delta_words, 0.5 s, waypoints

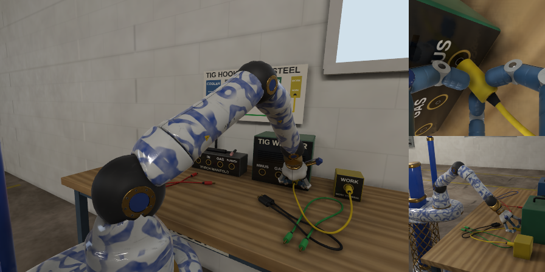R 393 309 820, 38 70 61, -37 72 -59, 20, tips 0 -17 127, 16 9 131, -16 9 131. Base. Camera 1216, 0 15 99, 100 -2 0

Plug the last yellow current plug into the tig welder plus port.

R right 6 up 4 away 13 tipaway 8 tipright 4 close 17t500506499i476490481m523489481
